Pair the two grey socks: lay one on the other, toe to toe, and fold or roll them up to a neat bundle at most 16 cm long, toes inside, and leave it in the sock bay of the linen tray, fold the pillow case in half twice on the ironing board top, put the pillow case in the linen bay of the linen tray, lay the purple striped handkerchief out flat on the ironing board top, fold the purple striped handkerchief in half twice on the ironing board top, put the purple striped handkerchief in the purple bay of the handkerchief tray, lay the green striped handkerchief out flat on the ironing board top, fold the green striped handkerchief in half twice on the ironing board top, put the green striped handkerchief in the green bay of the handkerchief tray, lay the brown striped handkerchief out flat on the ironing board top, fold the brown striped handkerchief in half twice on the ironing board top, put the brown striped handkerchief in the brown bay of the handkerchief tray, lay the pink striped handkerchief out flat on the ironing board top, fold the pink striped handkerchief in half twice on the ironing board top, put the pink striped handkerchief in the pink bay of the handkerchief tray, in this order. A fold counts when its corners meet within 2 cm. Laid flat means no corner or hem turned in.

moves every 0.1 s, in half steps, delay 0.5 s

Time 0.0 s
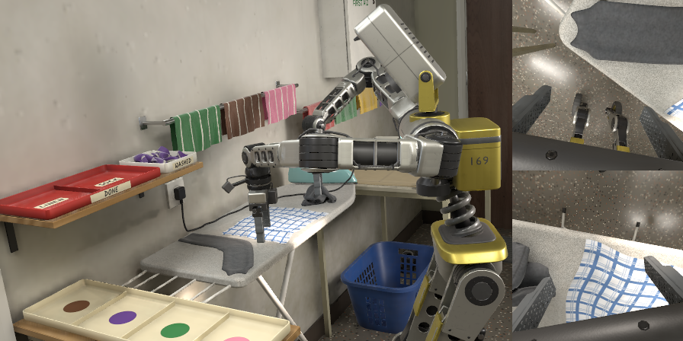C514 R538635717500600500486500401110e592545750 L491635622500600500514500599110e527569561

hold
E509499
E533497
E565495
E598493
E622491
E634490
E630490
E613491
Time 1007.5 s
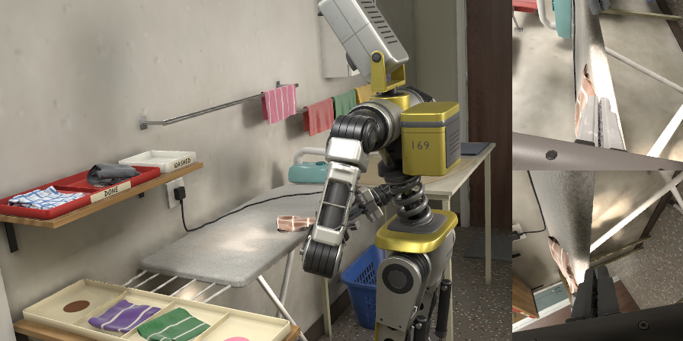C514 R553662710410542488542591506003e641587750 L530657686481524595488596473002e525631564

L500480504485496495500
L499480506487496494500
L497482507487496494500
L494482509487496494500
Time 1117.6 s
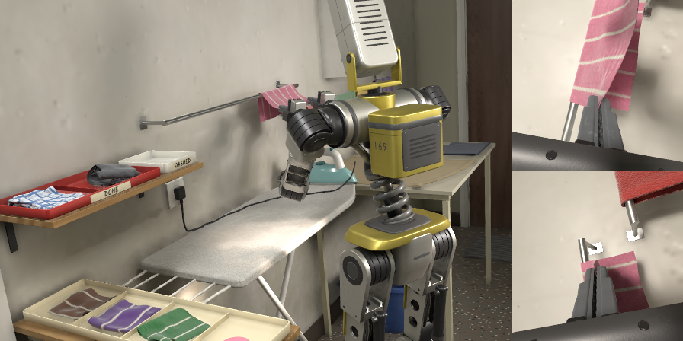C514 R546572821455484588486598510002e635598743 L516572779456485589487599510002e517618673

R518494462492508488500 L511492468493506491500
R518494462491508490500 L509496467491506490500
R517496459490508492500e505484504 L507496468491508490500e483498499
R515498459492508493500 L507496468491508490500e467492502
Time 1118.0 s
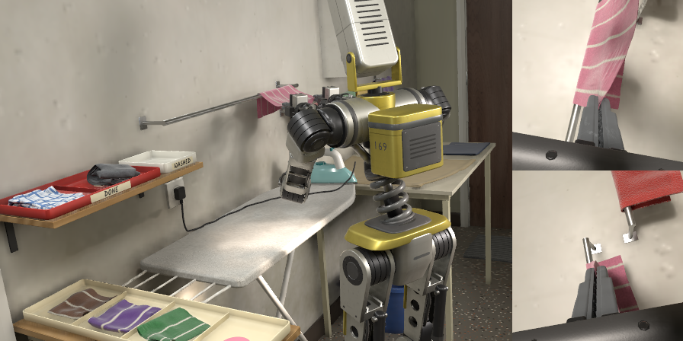C514 R551570812458494591494600504002e641594744 L519569772460494591495600504002e518619672

R515498459492508493500 L505498467490508492500
R516498457490510492500 L503498467492510493500
R516498455490510492500 L501498466492510493500
R514500456492510493500 L500500468490508492500
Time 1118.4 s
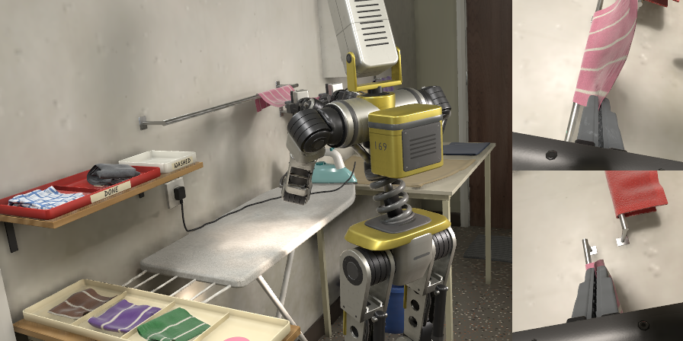C514 R555568803463503593502600498002e643591744 L521568765465503593503600498002e516620671

R513502458492510493500 L501502470490508492500
R511500457490510492500 L501500472490510492500
R509496458490510492500 L499500471492510493500
R505498466494508493500 L496500477494506493500
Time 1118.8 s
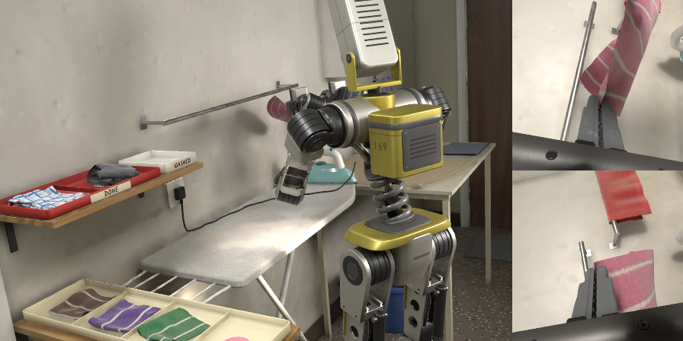C514 R559568794470511595508599491002e642590745 L522567757472511595508599491002e513620670

R505500478495506496500 L498502484495504496500
R504500491
hold
L500500500
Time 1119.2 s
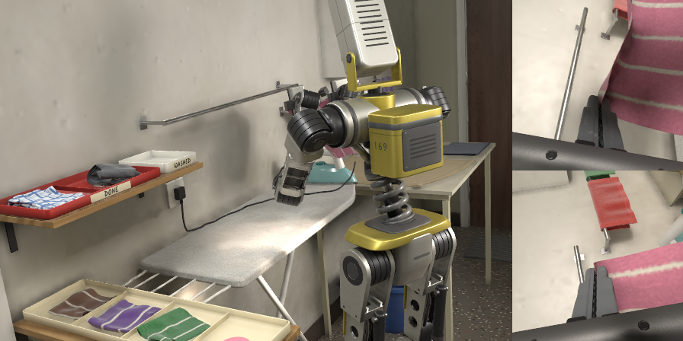C514 R562568784478519596512598484002e636589747 L522567751480519596513598484002e512620670

hold
hold
hold
hold
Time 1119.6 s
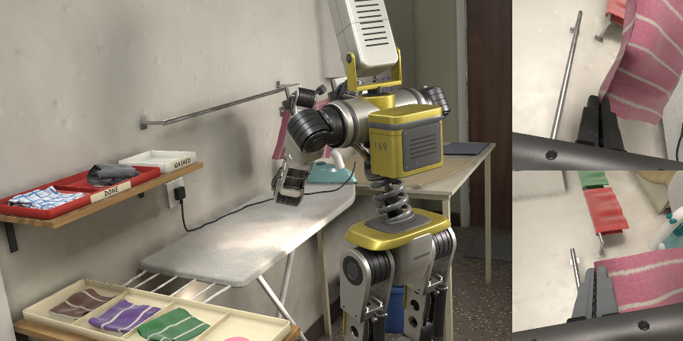C514 R563568780482522596514597480002e634589747 L522567748483521596515597481002e512620670

hold
hold
hold
hold
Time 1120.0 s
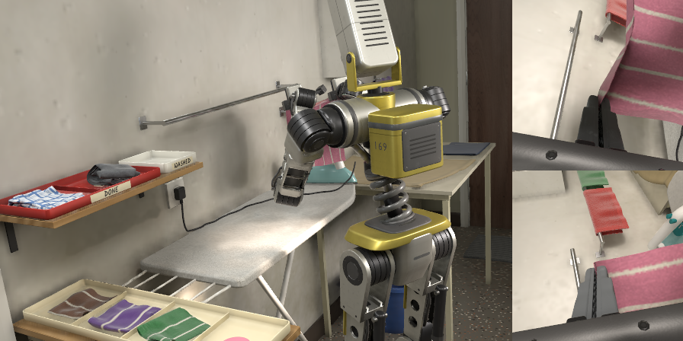C514 R563568780482522596514597480002e634589747 L522567747483521596515597481002e512620670

hold
hold
hold
hold
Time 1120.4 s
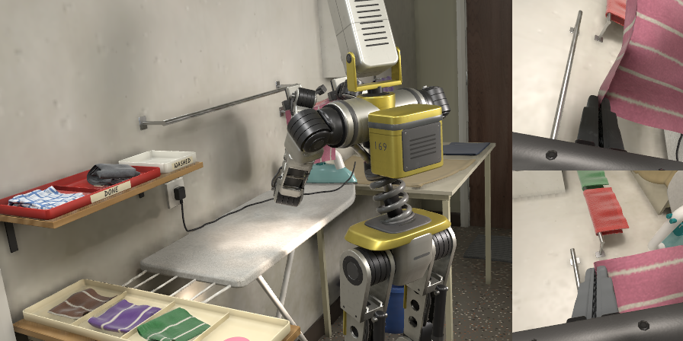C514 R563568780482522596514597480002e634589747 L522567748483521596515597481002e512620670

hold
hold
hold
hold
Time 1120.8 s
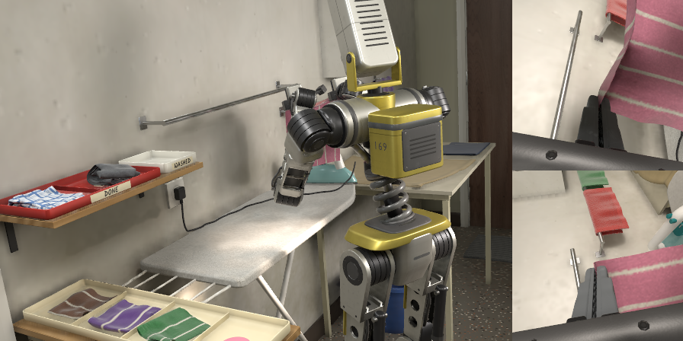C514 R563568780482522596514597480002e634589747 L522567748483521596515597481002e512620670

B500500501
B498500508
B496500522
R499494497 L499494497 B493500538
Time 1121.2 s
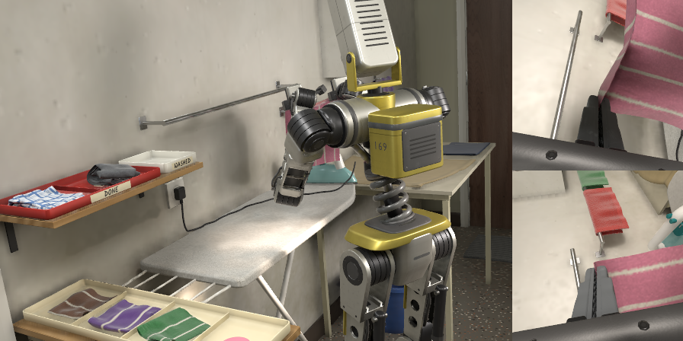C514 R563568780482522596514597480002e634589747 L522567748483521596515597481002e512620670

R496494498 B490500551
R496498498 L498498499 B488499560
L498500499 B487499566
B486499569
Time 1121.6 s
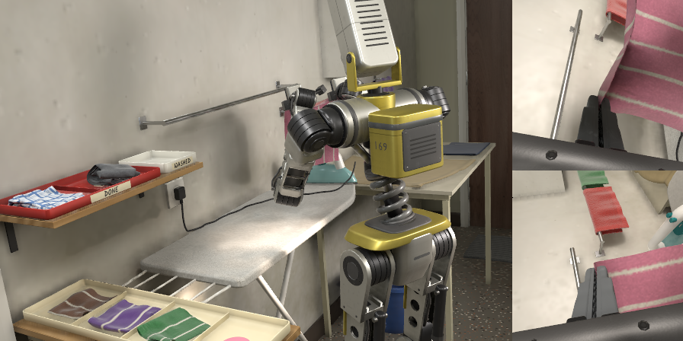C514 R560568779480522595515597481002e631589748 L520567746481521596516597481002e511620667

B487499567
B488499562
R502500501500498500500 B490500554
B492500542
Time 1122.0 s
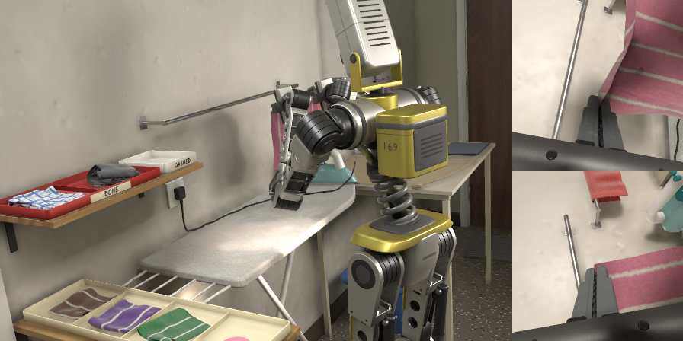C514 R540567770465522591518597483002e612588751 L506566731466521591518597484002e510620650

B494500528
L501500501 B497500513
R503506503 L503506503
L501506504499500499500
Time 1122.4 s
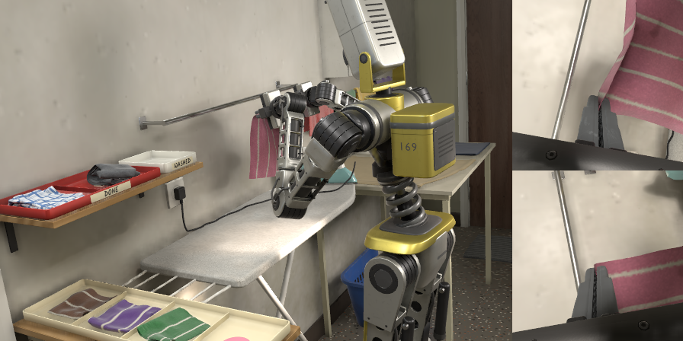C514 R518567754447522582521597487002e594588751 L492566709448521583521597488002e512620632

hold
hold
hold
hold
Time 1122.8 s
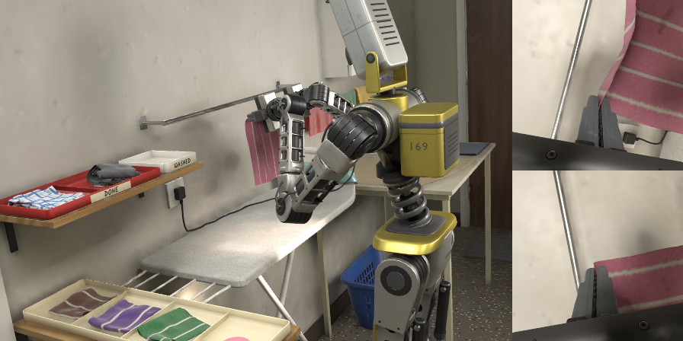C514 R511567747441522577521597489002e589589750 L488566700442521579522597490002e513620627

hold
hold
hold
hold
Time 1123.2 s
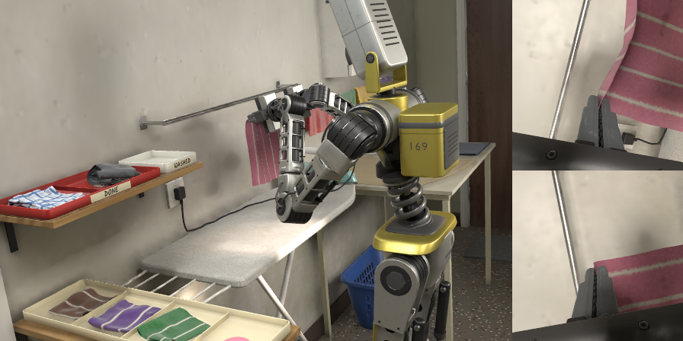C514 R511568748441522578521597489002e589589750 L488567701442522579522597489002e513620627

hold
E501501
E509512
E524531
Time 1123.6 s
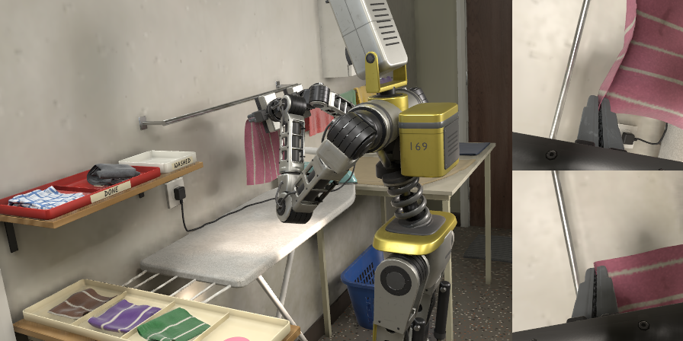C514 R511568748441522578521597489002e589589750 L488567701442522579522597489002e513620627

E535546
E533543
hold
hold
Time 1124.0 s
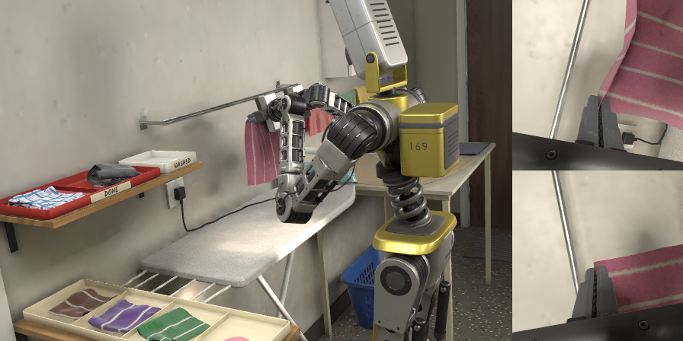C514 R511568748441522578521597489002e589589750 L488567701442522579522597489002e513620627

hold
hold
hold
hold
